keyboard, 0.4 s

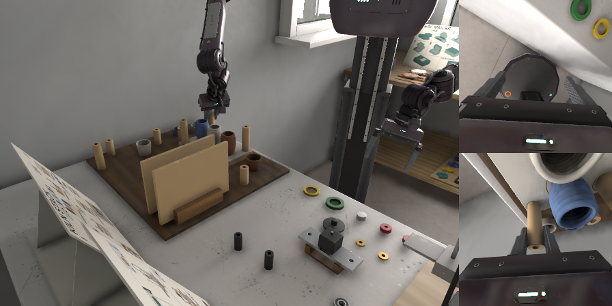R -81 518 1224, -19 87 46, -92 0 -39, 27. L 485 532 892, -26 96 -11, -90 -20 40, 110. Base. Camera 1322, -1 49 87, 100 1 0

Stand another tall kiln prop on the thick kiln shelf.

R> f1 w1 z12
